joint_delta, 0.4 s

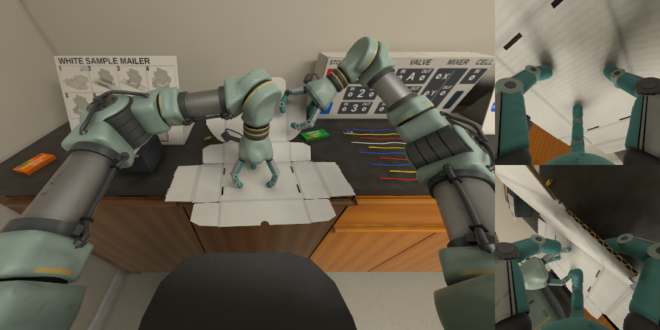R joints 88 33 -58 66 -104 113 -74, 594 -132 120, -2 71 -71, -24 -69 -68, 54, tips 0 -33 133, 34 20 129, -28 16 133. L joints 98 11 -83 98 -122 120 48, 438 -21 18, -1 0 -100, 100 1 -1, 80, tips 0 50 147, 41 -24 147, -41 -23 147. Torso joints 293. Base. Head 0 43. Camera 107 -1 379, 73 0 -68, 0 -100 0

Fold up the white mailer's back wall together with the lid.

R491553541641513503413494t500500499i492495502m500500500 L487503494511489491510509t500501500i504498501m494495501 T497 B500500500
